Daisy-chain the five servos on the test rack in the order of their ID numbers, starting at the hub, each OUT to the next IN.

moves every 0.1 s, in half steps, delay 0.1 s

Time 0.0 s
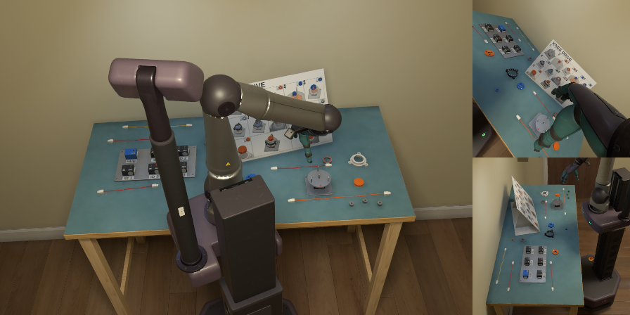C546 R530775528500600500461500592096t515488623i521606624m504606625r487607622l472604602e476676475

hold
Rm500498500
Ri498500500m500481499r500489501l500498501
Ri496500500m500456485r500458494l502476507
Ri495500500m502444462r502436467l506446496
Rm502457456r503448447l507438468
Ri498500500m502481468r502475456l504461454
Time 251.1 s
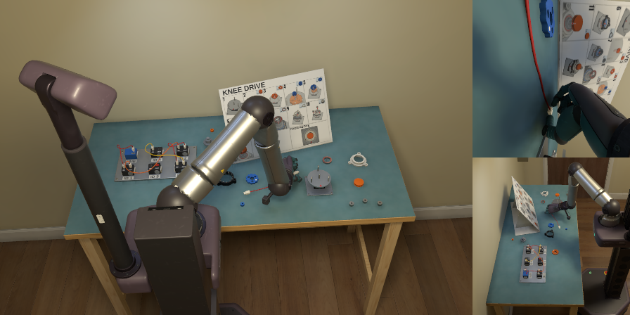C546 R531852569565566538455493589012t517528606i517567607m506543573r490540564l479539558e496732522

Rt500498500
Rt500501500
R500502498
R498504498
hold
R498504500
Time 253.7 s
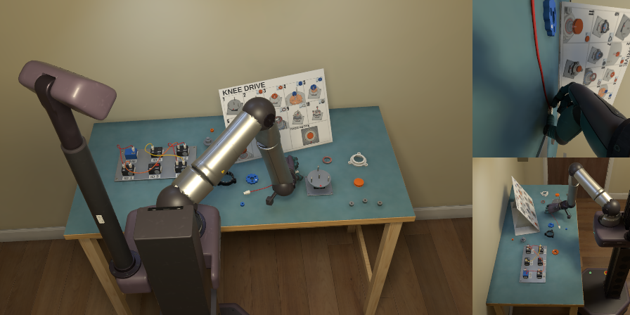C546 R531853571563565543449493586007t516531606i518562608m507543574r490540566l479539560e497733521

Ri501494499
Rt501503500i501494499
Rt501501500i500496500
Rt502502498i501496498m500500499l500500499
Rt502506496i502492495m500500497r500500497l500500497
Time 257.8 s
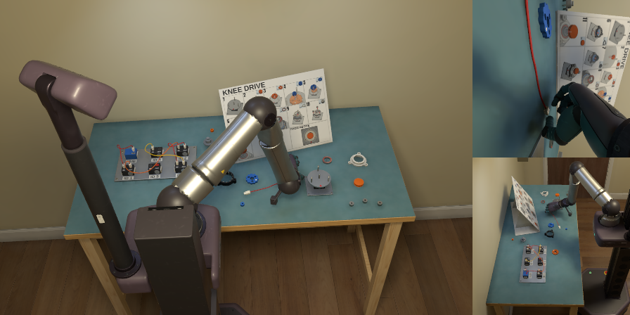C546 R531851571557568547442493581011t517528606i517566607m507543574r490540566l478539559e498731519

Rt500500501i500500501
R498502498
Rt501500501i500501500
Rt501505501i501495500
Rt501505500
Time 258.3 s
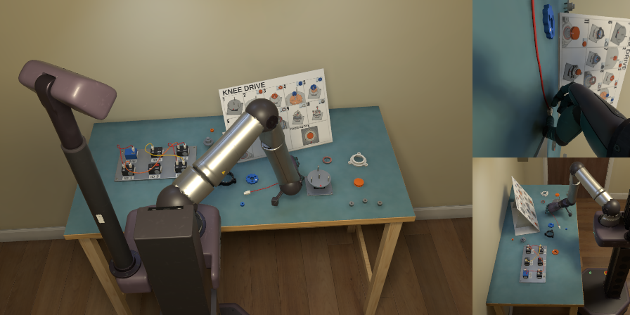C546 R531853571555569547440493580011t516529606i518565608m507543574r490540566l478539559e499732519

Ri500495500
Ri500495500
Ri500495500
Rt501498501i501495500
Rt501498500i500499499
Rt501502499i501497498m500500499r500500499
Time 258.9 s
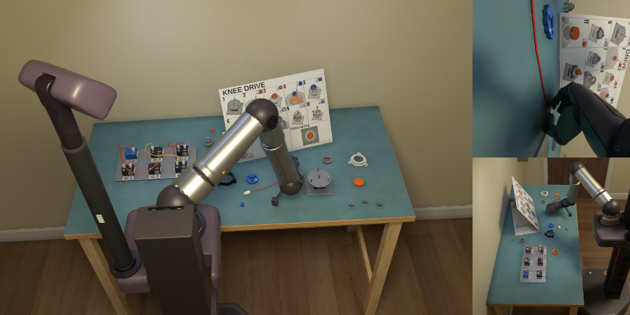C546 R531853571555569547440493580003t517533606i518558609m507543574r490540566l478539559e499732519

Rt501505497i501495496m500500497r500500497l501500497
Rt501507497i501494497
Rt501505498m500500497r500500497
Rt501506498i501493497m500500497r500500497l501501497
Rm500500497
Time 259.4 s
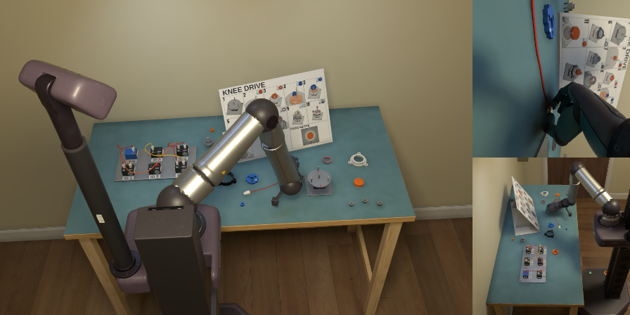C546 R531853571555569547440493580001t517534605i518557608m507543571r490540563l479539557e499732519

Rm500500497r500500497
Rm500500497r500501497l500500498
hold
Rm500500497r500501497l500500498
R498496498
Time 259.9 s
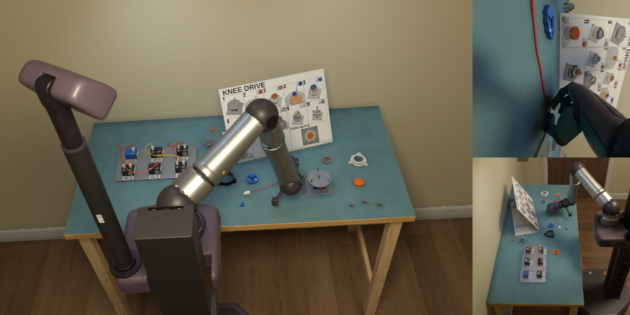C546 R531853571555569547440493580001t517534606i518557608m507544567r490541559l479540554e499732519

R498490498
R498482498m500501498r500501499l500501499
R496476496t501504498i501495497
R496474496t500502499i501497498m500501499
R496476496m500500501r500501501l500500501
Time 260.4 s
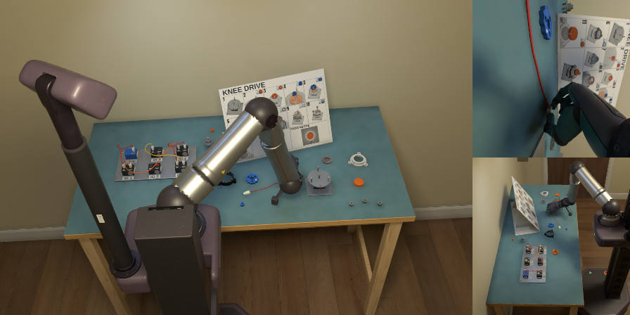C546 R531851571555569547441493580002t517534606i518557608m507544563r490542557l478541552e498730519

R496482498m500500502r500500501
R498488498
hold
R498496498
hold
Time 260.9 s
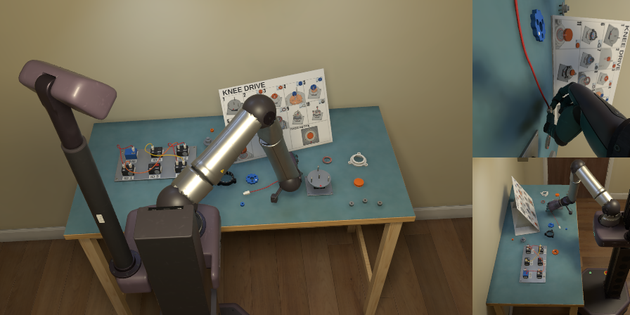C546 R531847570555569547440493580002t517534606i519557608m507545565r490542558l478541552e497727518

hold
Rm500500501r500500501l501500501
R500500498
R500506498
R502516500
R502522500
R502524500
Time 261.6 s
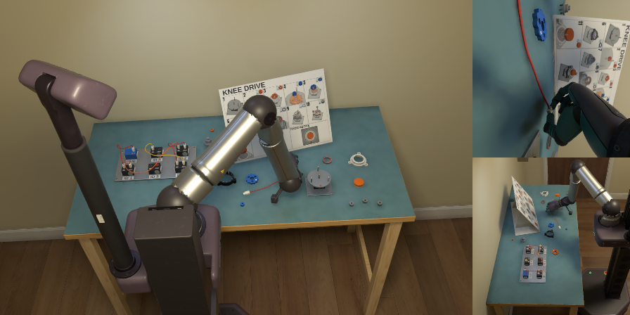C546 R531849570555569547440493580002t517534606i519557608m507545566r490542559l479541553e498728518

R502520500
R500516500t500501499i500497499
Ri500499500
Rt500499500i500501500
Rt500496501i500503500
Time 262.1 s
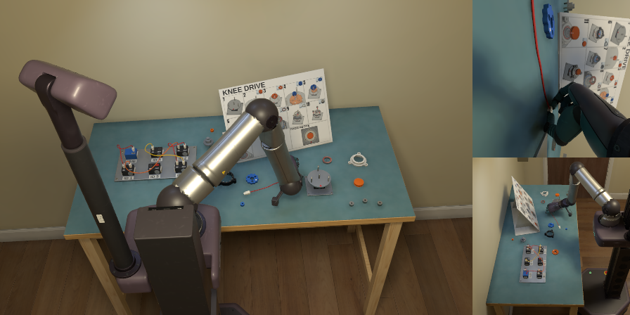C546 R531853571555569547441493580002t517534606i519558608m507545566r490542559l479541553e499732519

Rt500494501i500505500
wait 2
Rt501497500i500502500
R500500496
R496498494
R494498492
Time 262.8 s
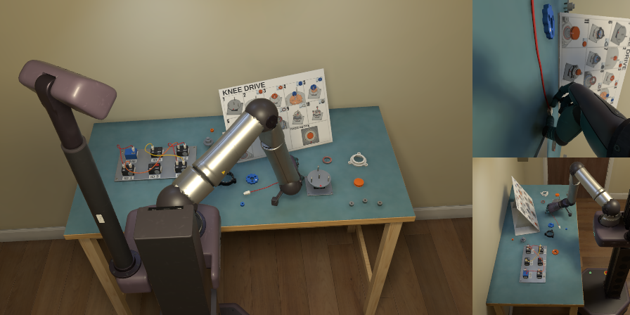C546 R531853571555569547440493580010t517529605i519563608m507545566r490542559l479541553e499732519

Rt502499501
R496500496t501500501i499500499m499499509r500498507l500498506
Rt501503500i500497499m499499507r500498506l500498505
Rt501504499i500495498m500500501r500500501l500500501
Rt501506498i501493497m500500497r500500497l501501497
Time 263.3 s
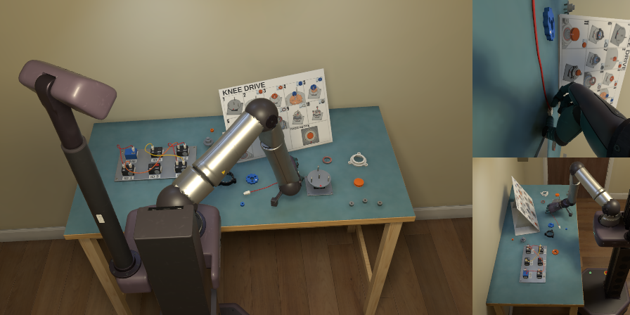C546 R531853570555569547441493580010t517528606i518563607m506543572r490540564l479539557e499732519

Rt501506498i501494498
Rt501505499i501495499m500500497r500500497l501501498
Ri500497500m500500497l500500498
Rt501501500i500498500m500500497r500501497l500500498
Rt501502500m500500497l500500498
